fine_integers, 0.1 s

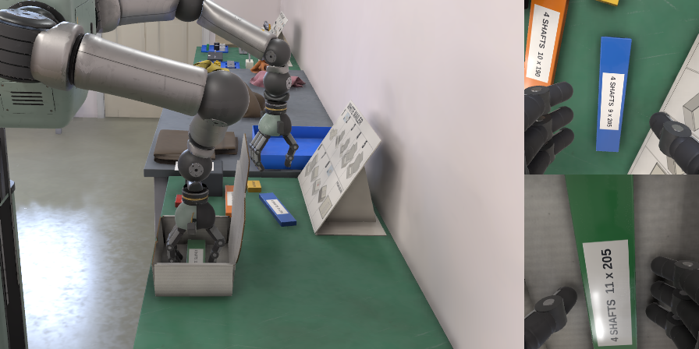R 364 15 21, 1 -1 -100, -100 -1 -1, 64, tips 0 -40 144, 23 42 146, 0 42 146, -23 38 146. L 575 387 132, 0 0 -100, 98 22 0, 66, tips 0 43 145, 23 -41 146, 0 -41 147, -23 -41 147. Base. Camera 392 -1400 758, 8 93 -35, 100 -7 4
36373,1476,2086,-22267,22128,-158,6373,0,-3968,14443,2303,4173,14624,0,4175,14614,-2303,3776,14624,57458,38683,13224,19598,24541,-16,6644,0,4291,14482,2303,-4122,14646,0,-4122,14650,-2303,-4100,14658,0,0,0

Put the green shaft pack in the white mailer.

36375,1479,2068,-22256,22122,-171,6355,0,-4102,14438,2303,3931,14701,0,3958,14691,-2303,3881,14634,57459,38673,13243,19600,24545,-13,6742,0,4337,14484,2303,-4156,14657,0,-4154,14664,-2303,-4172,14672,-13,16,3
